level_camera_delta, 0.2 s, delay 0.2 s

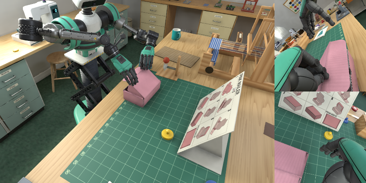R -33 548 778, 12 98 14, 76 1 -65, 96, tips 15 -9 124, 21 102 125, 4 103 126, -12 103 121, -28 101 104. L 51 591 940, -11 92 -37, 22 38 90, 0, tips 15 -51 121, 24 -46 124, 4 -50 125, -12 -51 121, -28 -53 109. Base. Camera 1615, 2 64 77, 100 -3 0

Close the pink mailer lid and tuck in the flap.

R511505522499491516500t500500500i500500500m500501500r500500500l500502500 L500501500t504484492i496510495m501508496r500500500l500500500 B500500500
